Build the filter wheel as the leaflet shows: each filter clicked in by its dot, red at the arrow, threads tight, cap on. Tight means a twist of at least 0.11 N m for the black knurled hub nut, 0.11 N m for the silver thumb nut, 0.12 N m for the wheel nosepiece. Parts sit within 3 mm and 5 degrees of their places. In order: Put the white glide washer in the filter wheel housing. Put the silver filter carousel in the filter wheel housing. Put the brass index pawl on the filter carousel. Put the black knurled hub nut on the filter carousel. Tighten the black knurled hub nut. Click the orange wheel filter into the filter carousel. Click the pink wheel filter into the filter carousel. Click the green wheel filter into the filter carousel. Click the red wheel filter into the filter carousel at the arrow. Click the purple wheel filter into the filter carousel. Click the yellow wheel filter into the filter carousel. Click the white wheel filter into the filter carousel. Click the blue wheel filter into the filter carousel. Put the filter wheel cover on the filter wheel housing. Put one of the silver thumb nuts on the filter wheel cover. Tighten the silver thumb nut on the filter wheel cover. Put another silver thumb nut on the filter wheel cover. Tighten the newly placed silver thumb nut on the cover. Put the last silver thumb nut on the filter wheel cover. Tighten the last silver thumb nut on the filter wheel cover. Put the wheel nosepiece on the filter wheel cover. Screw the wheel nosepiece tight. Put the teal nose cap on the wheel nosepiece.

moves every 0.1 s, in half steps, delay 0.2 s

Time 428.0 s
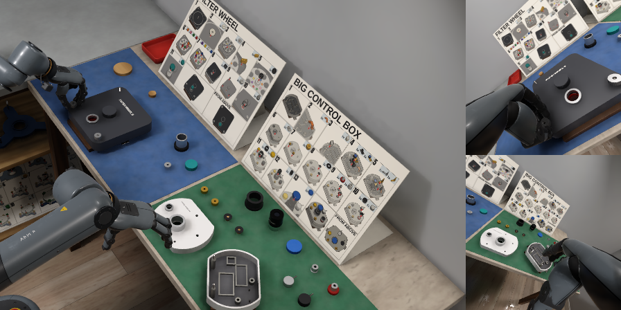C545 R470772452500600499594500534096t517487622i529606623m506607625r482607621e389729377 L406813601498600500424498435014t517469623i525438625m506439624r487459566e302742609

L501500502500524500500m500506498r500500497e476524496
L501500502499540498500r500500497
L501500502500554500500m500505499r500500497e465538493
L501500502500570500500e469536492
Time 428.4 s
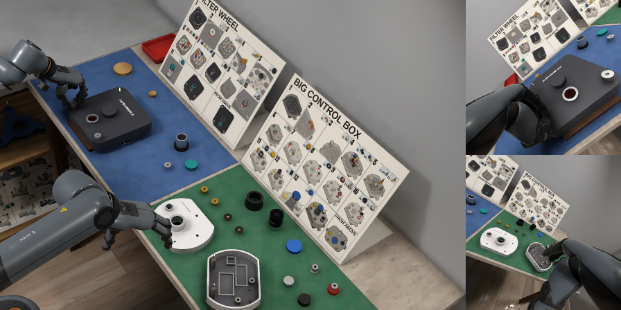C545 R470772451500600499594500534096t517487622i529606623m506607625r482607621e389730377 L406813601498600500417498444012t517468623i525439624m506440624r487460562e300744608

L502500501500582500500r500499497
L501500502500584500500
L501500504498582501500
L501500502498584501500m500504498r500499498
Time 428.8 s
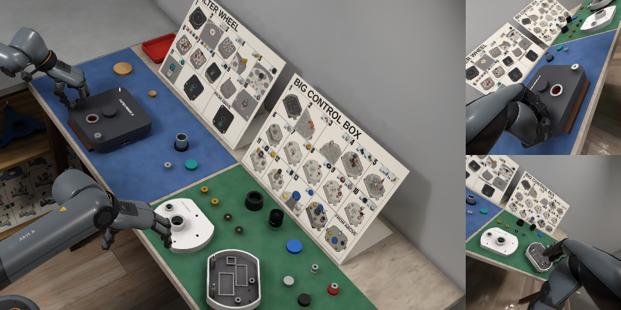C545 R469772451501600499594500534096t517487622i529606623m506607625r482607621e389729377 L406813601498600501400498495012t517468623i525439624m506440624r487459559e294751607

L501500502500586500500
L500502500498584501500e566446515
L500502500498580501500e590402504
L499498504501578502500e614376485
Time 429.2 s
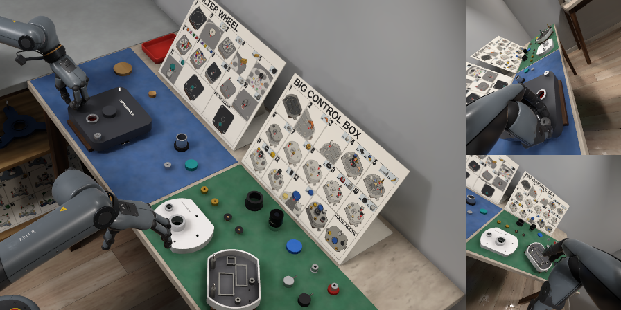C545 R469771452501600499594500534096t517487622i529606623m506607625r482607621e389729377 L406813602499600502416498554012t518468623i525439624m506440624r486458556e300748609

L501498502501580502500e624396476
L502500499498586501500e620438477
L503500497498588501500
L503500497498588501500
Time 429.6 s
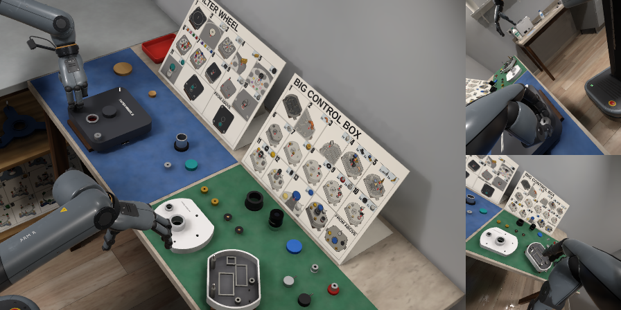C545 R470772451501600499594500534096t517487622i529606623m506607625r482607621e389729377 L406813602500600503462497592011t518467623i525438624m506440624r486458556e321727607

L501500498499588502500
L503500497501588502500
L503500497501586502500t499490497r500499500
L503498497500588500500
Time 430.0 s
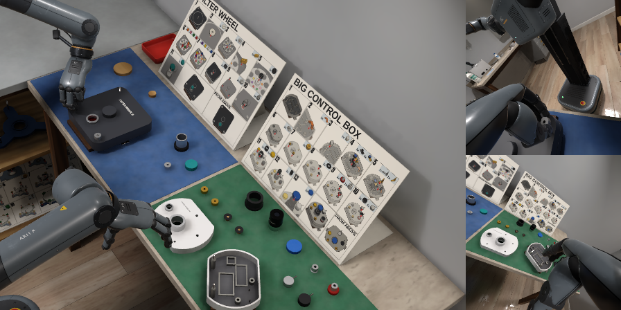C545 R470772452501600499594500534096t517487622i529606623m506607625r482607621e389729377 L407813602501600501526499597011t518467623i525438624m506440624r486458556e342723604

L501498498500588500500
L501500498502586501500e525510493
L501500498502586501500e513514501
L501500498502582499500e507508502
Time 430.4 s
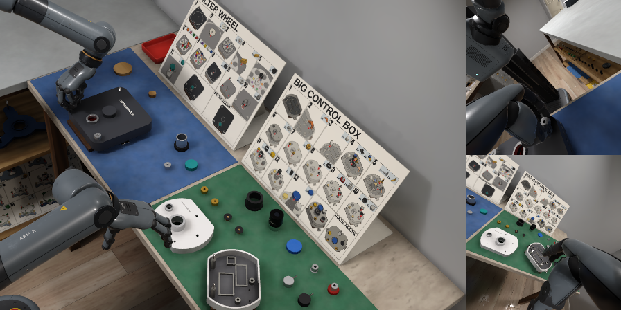C545 R470772452501600499594500534096t517487622i529606623m506607625r482607621e389729377 L407813602502600500579499562011t517467623i525438624m506440624r486457556e353724600

L501500498502570499500e504500499
L501500498501556502500e502500499
L501500498501538502500e501500498
L502502499502522499500
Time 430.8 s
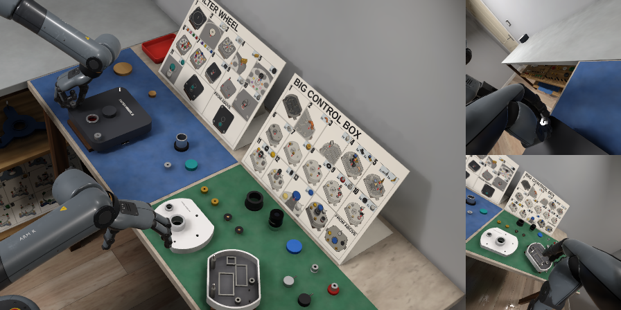C545 R469772452501600499594500534096t517487622i529606623m506607625r482607621e389729377 L407813602502600499599498510011t517467623i525438624m506440624r486457556e354725600

L500500500502510499500
hold
hold
Lt500493498i500505498m500504498
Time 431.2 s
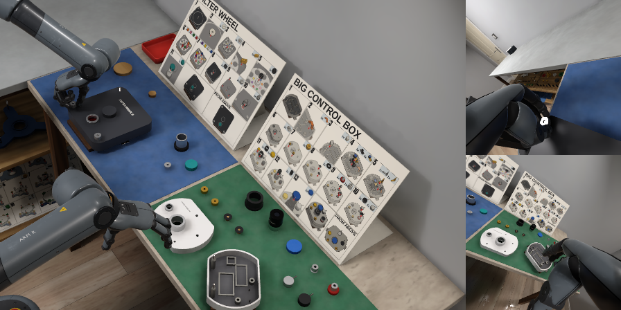C545 R469772451501600499594500534096t517487622i529606623m506607625r482607621e389730377 L407813602502600499600498496011t516466623i525438624m506439624r486457556e354725600

Lt500498500i500502500m500501500
Lt500501500i500499500m500499500
Lt500501500i500499500m500499500
Lt500502500i500498500m500498500
Lt500502500i500498500m500497500
Lt500505500i501494500m500493500r500501502
Lt500506500m500493500r500501505
Li500497500m500496500r500501505
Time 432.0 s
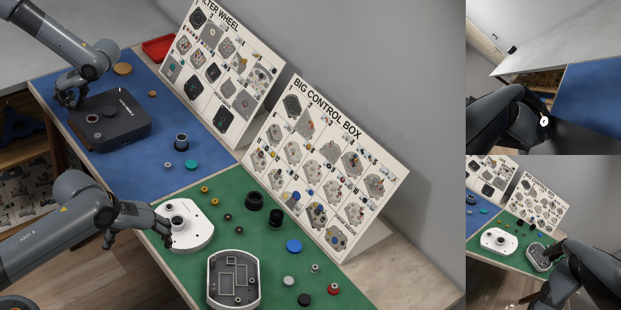C545 R470772451500600499594500534096t517487622i529606623m506607625r482607621e389730377 L408813602502600499600498496017t516469623i525435624m506437624r486457556e354725600

Lr500501505
L500500500500498500500r500501505
L500500500500488500500r500501504
L499500498500474500500r500501503
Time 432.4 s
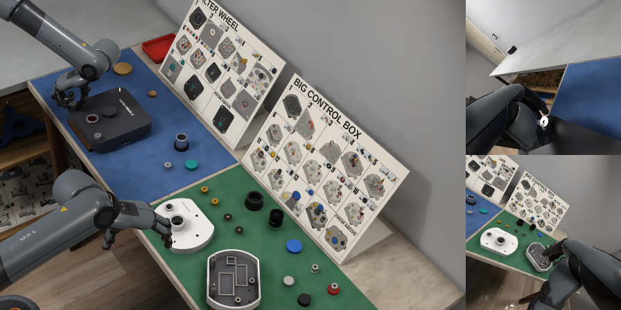C545 R470772452500600499594500534096t517487622i529606623m506607625r482607621e389730377 L408813602502600499600498496028t516475623i526431624m506430624r487458562e354725600

L498500499500454500500
L498498501500438500500
L501498502500422500500e495500504
L501500502498412501500e486500508
